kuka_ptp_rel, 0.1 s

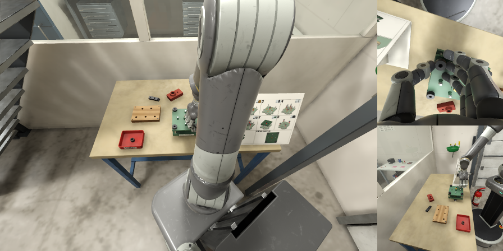R joints 47 9 13 135 -14 42 -111, 355 -207 128, 0 0 -100, 37 93 0, 23, tips 0 -23 176, 30 15 177, 0 23 178, -30 15 177. Torso joints 816. Base. Head -36 55. Camera -2 114 795, 46 -34 -82, -59 -81 0

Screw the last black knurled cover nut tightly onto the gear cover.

PTP_REL {A1 -1.38, A2 -0.11, A3 -1.45, A4 0.18, A5 0.49, A6 -0.28, A7 10.70}
GRIP(7.7)
